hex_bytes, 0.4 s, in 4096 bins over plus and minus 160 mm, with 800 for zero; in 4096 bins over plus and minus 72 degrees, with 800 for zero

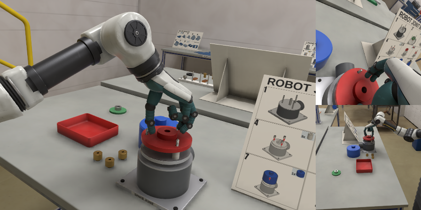R 39 232 517, 0 100 -1, 94 0 34, 55, tips 15 12 124, 23 82 126, 6 82 125, -10 40 66, -21 39 60. Base. Camera 387, 3 33 94, 100 -8 0

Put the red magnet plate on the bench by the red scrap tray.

7FF81383C8008008006BE800800800800800800800800800800800800800800800800800800
